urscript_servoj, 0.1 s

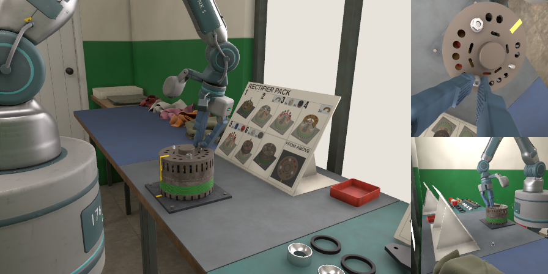R joints -25 33 118 23 39 -44, 407 244 136, -21 17 -96, -74 62 27, 11. Torso joints 255. Camera 328 -632 399, 10 96 -27, 99 -11 0
servoj([-0.4400, 0.5682, 2.0550, 0.3994, 0.6790, -0.7659])
rq_move(223)
set_torso([0.255])

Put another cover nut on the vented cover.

servoj([-0.4316, 0.5575, 2.0783, 0.4409, 0.6409, -0.6834])
rq_move(231)
